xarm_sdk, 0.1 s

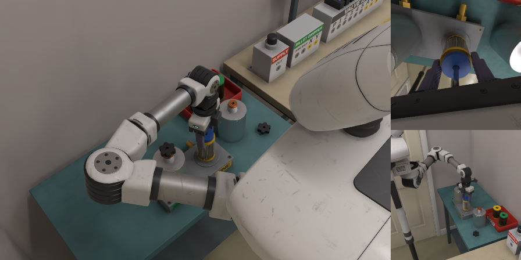R 591 -119 144, 0 0 -100, 34 -94 0, 55. Base. Camera 63 401 1091, 46 -42 -78, -71 -70 -4
arm.set_servo_cartesian([590.7, -118.7, 143.9, -179.9, -0.1, 20.2])
arm.set_gripper_position(425)
base.move(0.0, 0.0, 0.0)

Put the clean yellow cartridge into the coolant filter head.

arm.set_servo_cartesian([590.9, -118.6, 139.9, -179.8, -0.2, 20.2])
arm.set_gripper_position(348)
